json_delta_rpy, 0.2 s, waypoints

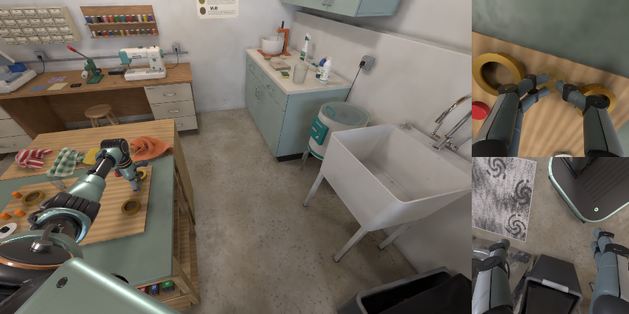R 51 -300 639, -18 -4 -98, 61 78 -15, 126, tips 0 -75 146, 12 74 147, -12 74 147. L 452 643 900, 0 0 -100, -67 -74 0, 8, tips 0 16 145, 12 -11 146, -12 -8 145. Base. Camera 128 32 1588, 67 26 -69, 37 -93 0

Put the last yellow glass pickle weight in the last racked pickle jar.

{"right": {"position": {"x": -0.1, "y": 0.2, "z": 0.1}, "thumb": {"thumb_x": 0.0, "thumb_y": 0.1, "thumb_z": 0.0}, "index": {"index_x": 0.0, "index_y": -0.1, "index_z": 0.1}, "middle": {"middle_x": 0.0, "middle_y": -0.1, "middle_z": 0.1}}, "left": {"position": {"x": -0.5, "y": -3.9, "z": 8.5}, "rotation": {"roll": -0.1, "pitch": 0.1, "yaw": -0.5}, "grip": 0.00, "thumb": {"thumb_x": 0.0, "thumb_y": -8.9, "thumb_z": -2.9}, "index": {"index_x": 0.0, "index_y": 8.6, "index_z": -2.9}, "middle": {"middle_x": 0.0, "middle_y": 6.3, "middle_z": -1.9}}, "base": {"forward": -0.1, "left": 0.1, "turn_left": 0.0}}
